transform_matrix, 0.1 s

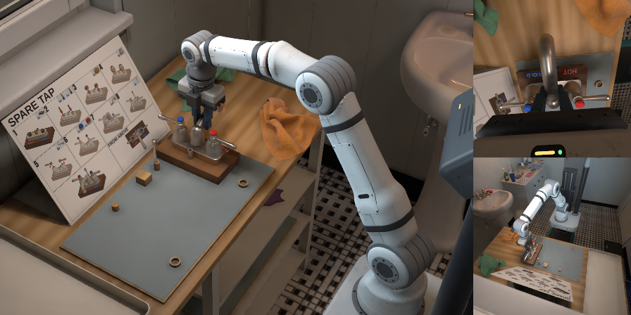R 654 -120 121, 0 0 -100, -100 -1 0, 22. Base. Camera -123 968 1215, 39 -63 -67, -84 -54 1
matrix: 0.010 -1.000 -0.004 0.654 -1.000 -0.010 -0.004 -0.120 0.004 0.004 -1.000 0.121; gripper: 0.022
base: 0.000 0.000 0.000

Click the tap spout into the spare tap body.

matrix: 0.009 -1.000 -0.004 0.654 -1.000 -0.009 -0.005 -0.120 0.005 0.004 -1.000 0.115; gripper: 0.011
